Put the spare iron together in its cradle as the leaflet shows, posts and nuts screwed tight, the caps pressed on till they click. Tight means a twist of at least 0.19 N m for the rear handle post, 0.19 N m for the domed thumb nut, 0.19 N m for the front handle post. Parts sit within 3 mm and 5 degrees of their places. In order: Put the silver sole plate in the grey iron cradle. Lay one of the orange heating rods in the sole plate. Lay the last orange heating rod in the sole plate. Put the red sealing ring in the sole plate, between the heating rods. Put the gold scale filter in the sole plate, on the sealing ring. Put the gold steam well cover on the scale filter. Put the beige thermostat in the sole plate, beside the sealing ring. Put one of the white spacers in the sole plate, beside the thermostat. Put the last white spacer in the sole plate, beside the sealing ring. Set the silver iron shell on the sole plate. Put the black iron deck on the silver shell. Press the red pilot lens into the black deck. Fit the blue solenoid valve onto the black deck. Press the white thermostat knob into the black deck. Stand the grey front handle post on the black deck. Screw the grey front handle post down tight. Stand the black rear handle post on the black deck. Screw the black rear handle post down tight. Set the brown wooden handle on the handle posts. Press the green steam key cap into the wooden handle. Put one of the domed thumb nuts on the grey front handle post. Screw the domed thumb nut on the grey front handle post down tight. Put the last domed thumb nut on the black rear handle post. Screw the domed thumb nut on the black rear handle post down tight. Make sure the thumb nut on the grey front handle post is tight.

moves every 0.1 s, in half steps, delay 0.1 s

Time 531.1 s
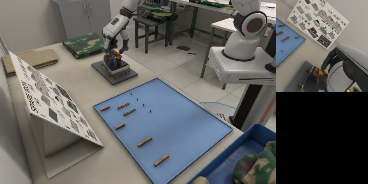C538 R468610465501600500419501441013t524542654i525589657m509563599r486558588l470558580e584500483

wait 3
Rt500501500m500500502r500500501
Ri499501499m500500503r500500503l500499502
Rm500500503
Ri500501500m500500503r499500503l500499502
Rl500499502
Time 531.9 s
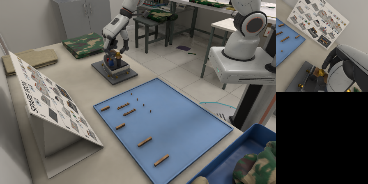C538 R467610465501600500419501441015t524541654i525592657m509563603r486558592l469557582e584500483

R502494500m500500502r500499502
R502476500m500499502
R502462500r500499501l501499501
R502472500
hold
hold
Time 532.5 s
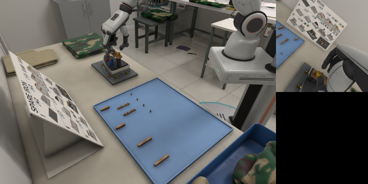C538 R468605465501600500419500441015t524541654i525592657m509562605r486557594l470555584e586499483

R502498502
hold
hold
R502498502
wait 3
Rt501499502i499502503m500500502
Rt501489513i498515515m499501517
